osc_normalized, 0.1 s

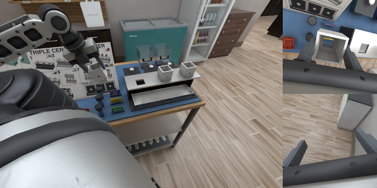R 413 -356 461, 77 -36 -53, -18 -92 36, 110. L 247 492 246, 32 9 -94, 84 -49 24, 57. Base. Head 45 46. Camera 97 57 512, 49 49 -72, 71 -71 0

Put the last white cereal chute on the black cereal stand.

[0.000, 0.000, 0.000, 0.000, 0.000, 0.000, -1.00, 0.113, -0.086, 0.005, 0.006, 0.017, 0.001, 0.14, 0.000, 0.000, 0.000, 0.000, 0.000]
